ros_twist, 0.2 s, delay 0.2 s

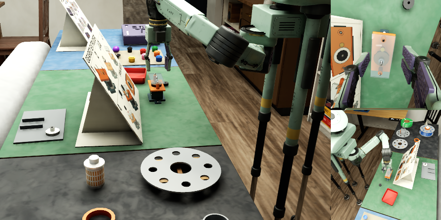R 584 -24 121, 0 0 -100, -99 -14 0, 60. Base. Camera 706 1303 549, -10 -90 -41, -99 11 1

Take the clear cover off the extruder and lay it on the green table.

twist: {linear: {x: 0.002, y: 0.007, z: -0.049}, angular: {x: 0.01, y: -0.01, z: -0.05}}
gripper: {position: 0.039}
cmd_vel: {linear: {x: 0.000, y: 0.000}, angular: {z: 0.00}}
